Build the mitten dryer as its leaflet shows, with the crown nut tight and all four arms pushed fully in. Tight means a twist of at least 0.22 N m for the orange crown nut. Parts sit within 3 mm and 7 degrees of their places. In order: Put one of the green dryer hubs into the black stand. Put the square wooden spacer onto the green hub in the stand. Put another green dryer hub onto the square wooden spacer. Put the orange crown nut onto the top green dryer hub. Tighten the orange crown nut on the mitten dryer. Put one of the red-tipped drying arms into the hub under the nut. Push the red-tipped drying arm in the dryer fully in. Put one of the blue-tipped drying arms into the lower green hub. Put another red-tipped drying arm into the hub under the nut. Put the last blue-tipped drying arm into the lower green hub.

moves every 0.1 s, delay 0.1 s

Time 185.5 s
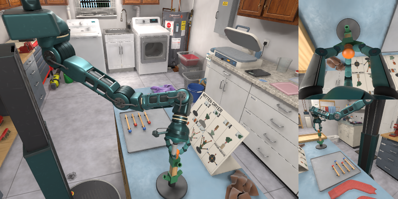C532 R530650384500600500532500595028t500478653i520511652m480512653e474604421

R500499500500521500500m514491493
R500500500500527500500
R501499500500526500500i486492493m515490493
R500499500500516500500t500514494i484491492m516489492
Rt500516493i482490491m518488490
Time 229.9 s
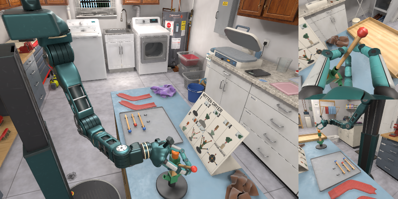C532 R537644360588544481456556430019t500490653i518511652m482511653e435633408

hold
hold
R500499501
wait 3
R499502501
R499503502
R500503502
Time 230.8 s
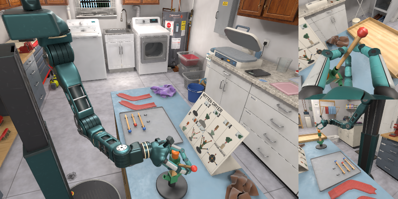C532 R536644360588544481456556430019t500490653i518511652m482511653e434634408

R500502503
R499503503
R499503503
R499503503
R499502503
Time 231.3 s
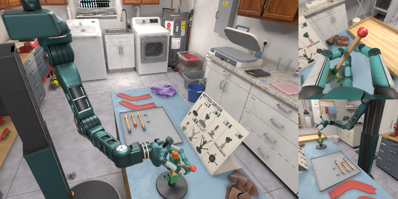C532 R536646362588544481456556430019t500490653i518511652m482511653e434635409

R499502502
R500502502
R500502502
R499502503
R499503502
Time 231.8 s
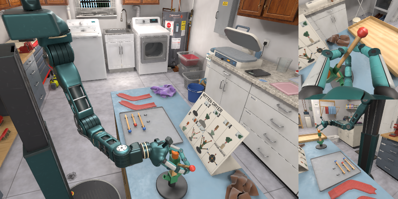C532 R536647363588544481456556430019t500490653i519511652m481511653e433635410

R499503502
R499502502
R499502502
hold
hold
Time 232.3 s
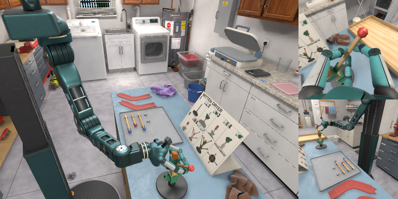C532 R536648364588544481456556430019t500490653i519511652m481511653e433636411

hold
R499500501
R499501502
R500502502
R500502502
R499502503
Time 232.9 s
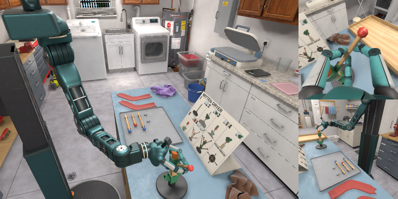C532 R536649365588544481456556430019t500490653i519511652m481511653e432636412

R499502503
R500501502
R500501502
hold
hold
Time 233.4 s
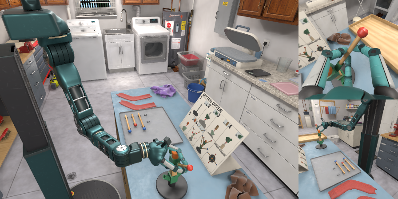C532 R535650366588544480456556430019t500490653i519511652m481511653e432637413

hold
R499501501
R499502502
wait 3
Rt500504499i497498500m503499499
R500501501t500505499i496498501m504498499
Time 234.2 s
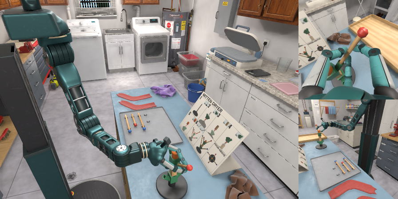C532 R535650366588544480456556430019t500489653i519511652m481511653e431637413

Rt500508498i495497501m505497498
Rt500511496i494496500m506497498
Rt500514493i494496498m506497497
Rt500516491i495497497m506496497
hold
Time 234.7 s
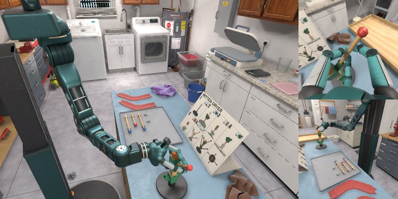C532 R535650366588544480456556430016t500490654i517510654m483510653e431637413

R500501502t500502498i502501498m501500500
R499501503t500503497i503502499
Rt500505496i504502499
R499501503t500507496i502501499
Rt500509496i500500499m502499499
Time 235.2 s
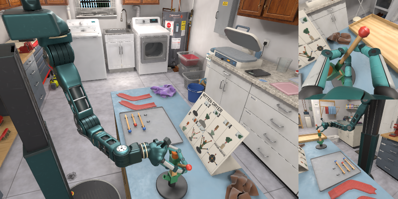C532 R535651367588544480456556429019t500490652i520512652m482510653e431637413

R498500502t500510497i498499500
hold
Rt500514492i495497501m501499499
Rt500514491m502499499
Ri494497500m504498498
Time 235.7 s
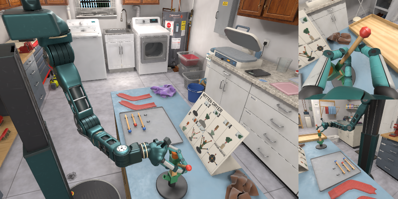C532 R536651367588544480456556429017t500493652i519511654m481511653e431637413

Ri493496498m505497497
R497500501i491495497m507496497
Ri492496496m508495497
hold
hold
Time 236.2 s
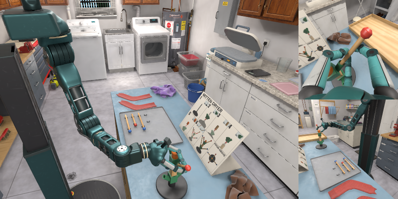C532 R535651367588544481456556429014t500494651i517510653m482510653e431637413

hold
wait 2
R497500503
R497501503
hold
hold
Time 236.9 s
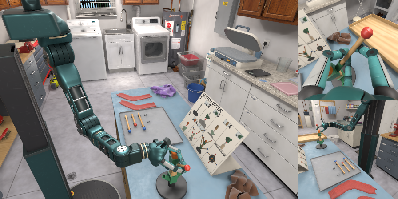C532 R535651367588544480456556429012t500494651i516509653m484509652e431637413

hold
Rt500502500i503502500m499501501
Ri504502500m498501501
Rt500503500i505503500m497502501
Rt500504499i503502499m498501500
Rt500505498i501501499m499500499
Rt500506497i497499499m501499498
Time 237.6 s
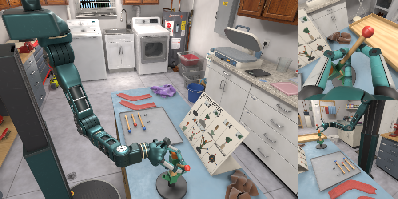C532 R535651367588544481456556429018t500494652i521512652m481511653e431638414

hold
hold
R497499500
hold
hold
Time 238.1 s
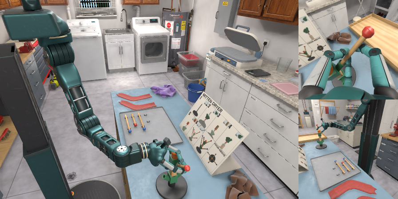C532 R535651367588544481456556430017t500495652i519511652m481511652e431638414

Rt500501497i496497501m504498500
R498499500t500502496i495497501m506497500
R498498499m505497501
Rt500504496i495497500m506497500
R498497499t500506497i496498499m505497499
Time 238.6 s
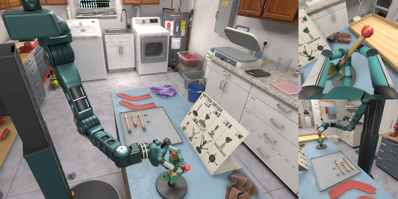C532 R535652367587544481456556430012t500493650i515509654m484509654e431637413

Rt500507498i498499498m504498497
hold
hold
Rt500493499i505503500m497502499
Rt500493499i505503499m495503499
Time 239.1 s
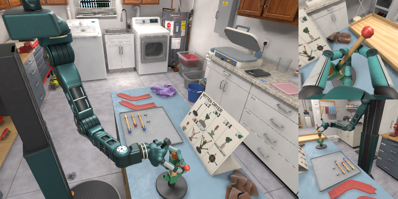C532 R535652367587545481456556430012t500493651i515509652m484509653e431637413

R498497500i505503499m495503499
R499498501t500493499i502501500
Rt500493499i499500501m500500501
Rt500491500i498499501m504498501
Rt500488502m505497501
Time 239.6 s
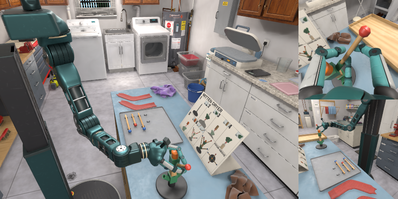C532 R535651367588544481456556430027t500481649i519511653m479512653e431637413

Rt500489502i498499500m505497501
Rm506496500
Rm507496498
Ri498499500m507496496
Ri499499500m503498497
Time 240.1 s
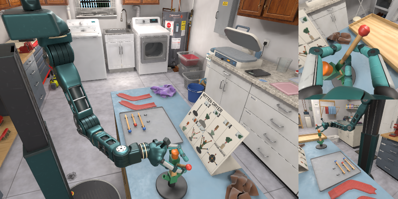C532 R535651366587544481456556430029t500470651i517510653m484509654e431637413

Rm500500498
Rm498501499
R499500499m497502499
R498502498
R497502498
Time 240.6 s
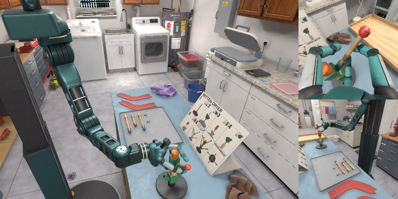C532 R535651366588544481456556429030t500470651i517510653m481511652e431637413

R498502498m501500500
R499502498
R499501498m502499501
hold
hold
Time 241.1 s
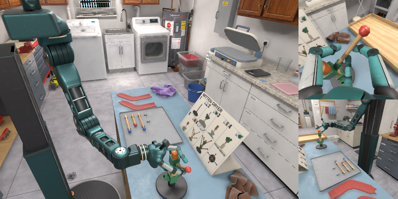C532 R534652365588544481456556430030t500470651i517510653m482510653e431637413

R496497500t500498501
R492494500
R488491499t500498501
R486488496
R486485491t500499500
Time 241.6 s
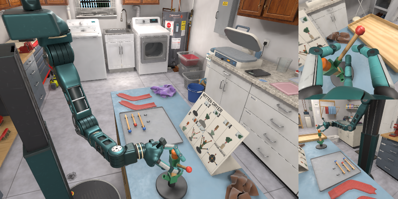C532 R529647364588544480456556430031t500468652i517510653m483510653e428638413

R488483487t500499500
R492482483t500499500
R495483480
R497485478
R500487477
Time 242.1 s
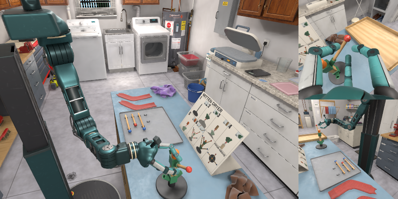C532 R525639354588544481456556430031t500467652i517510653m483510653e429635407

R506491477
R512494479
R515499484
R516504489
R513506494
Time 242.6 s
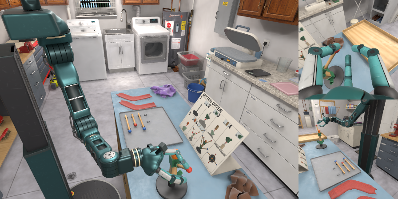C532 R532638345588544481456556430031t500467652i517510653m483510653e435627398

R509506498
R504504501
R500503503
R499502503
R500502502
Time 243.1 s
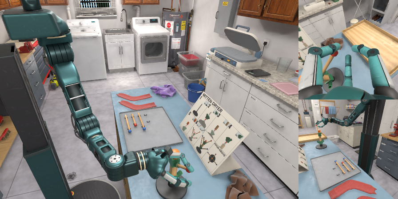C532 R533640345588544480456556430031t500467652i517510653m483510653e436626397

R500501501
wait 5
R500499500
hold
hold
hold
hold
R499501501
hold
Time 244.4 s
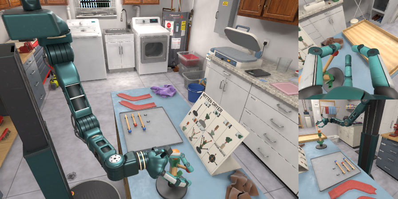C532 R533640345588544481456556430031t500467652i517510653m483510653e436627398

R499502501
R500501501
R500501501
R500500501
hold
hold
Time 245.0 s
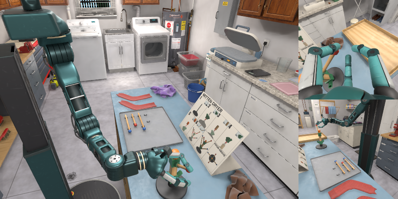C532 R533641346588544481456556430031t500467652i517510653m483510653e436627398

hold
R499500501
hold
hold
Rt500499500
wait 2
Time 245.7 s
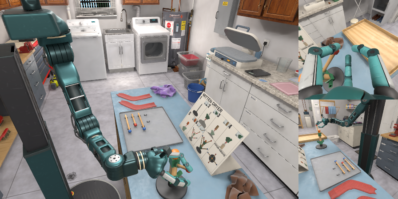C532 R533641346588544481456556430031t500467652i517510653m483510653e436627398

R500500501
Rt500501501
R500501501
R500501501t500502501
Rt500502500
Rt500501499
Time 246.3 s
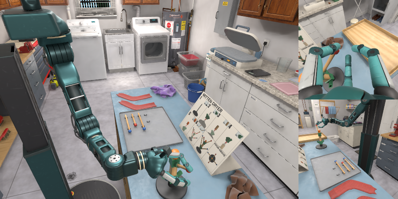C532 R533641346588544480456556430031t500468653i517510653m483510653e436627398

R500501501t500500498
Rt500499497
Rt500498498
Rt500497499
Rt500498501
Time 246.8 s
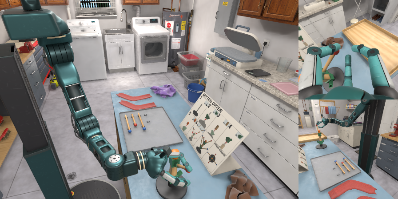C532 R533641346588544480456556430031t500467650i517510653m483510653e436628399

R500501501t500499503
R500501502t500502504
Rt500504503
Rt500505502
Rt500504500
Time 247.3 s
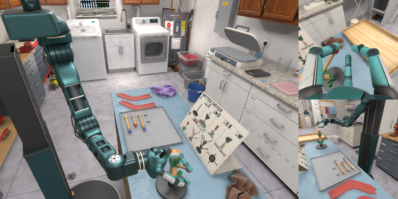C532 R533641347588544480456556430031t500468655i517510653m483510653e435628399

Rt500502498
Rt500495497
Rt500494497
R501502502t500494497
R501502504t500496497
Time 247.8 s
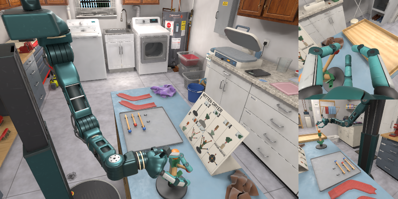C532 R533641346588544480456556430033t500464651i517510653m483510653e436628399

R500501505t500499499
Rt500504501
Rt500506502
hold
hold
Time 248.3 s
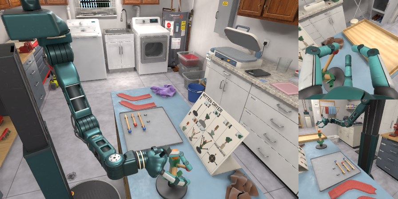C532 R533641347588544480456556430031t500468651i517510653m483510653e435628399

hold
hold
R500503503
R500504504
hold
R500504505
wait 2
R501502502
